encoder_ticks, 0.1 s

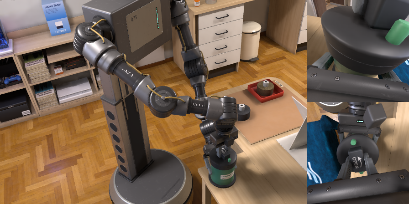R joints 60 1 -69 47 -82 -35 149, 569 -72 897, 1 0 -100, 38 92 0, 32. L joints 24 -3 -63 41 11 6 -152, 572 -74 790, 72 -59 -37, -64 -77 0, 103. Torso joints 906. Base. Camera 1030 -922 1951, -55 56 -62, 76 64 -10
2736,2064,1268,2579,1120,1651,3747,32,2320,2016,1335,2519,2175,2119,318,103,906,0,0,2048

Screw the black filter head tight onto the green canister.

2736,2066,1266,2583,1120,1653,3738,72,2319,2017,1336,2521,2175,2118,319,90,905,0,0,2048
